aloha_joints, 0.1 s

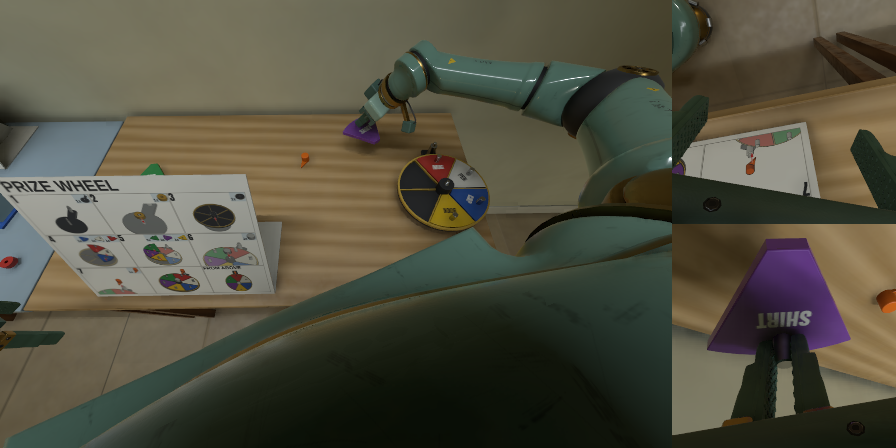R joints 67 59 -75 94 -127 57 -6, 575 -307 120, 48 24 -84, -47 88 -2, 13. L joints 15 89 -27 112 108 -88 1, 352 471 126, 0 -1 -100, 74 67 0, 110. Torso joints 353. Base. Camera 117 -25 567, 39 -17 -90, -40 -91 0
[0.270, 1.554, -0.475, 1.950, 1.889, -1.531, 0.012, 1.00, 1.166, 1.024, -1.304, 1.641, -2.213, 0.996, -0.108, 0.11, 0.353, 0.000, 0.000, 0.000]

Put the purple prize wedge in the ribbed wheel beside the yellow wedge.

[0.270, 1.553, -0.474, 1.950, 1.889, -1.533, 0.013, 1.00, 1.112, 1.185, -1.296, 1.736, -1.860, 0.934, -0.638, 0.00, 0.353, 0.000, 0.000, 0.000]
